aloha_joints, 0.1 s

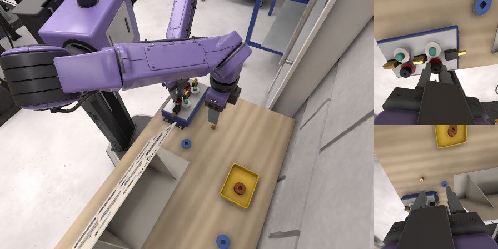R joints 151 41 33 100 -23 -92 80, 498 -272 1061, 0 0 -100, -36 -93 0, 51. L joints 112 -1 72 101 87 81 -149, 339 -105 917, 0 0 -100, -66 -75 0, 26. Torso joints 722. Base. Camera 461 -618 1549, -9 51 -85, 99 13 -2
[1.962, -0.022, 1.251, 1.771, 1.518, 1.410, -2.609, 0.27, 2.628, 0.720, 0.568, 1.745, -0.395, -1.613, 1.398, 0.54, 0.722, 0.000, 0.000, 0.000]

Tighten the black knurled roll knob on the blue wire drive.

[1.962, -0.023, 1.250, 1.765, 1.519, 1.411, -2.702, 0.00, 2.626, 0.719, 0.568, 1.743, -0.395, -1.613, 1.397, 0.54, 0.722, 0.000, 0.000, 0.000]
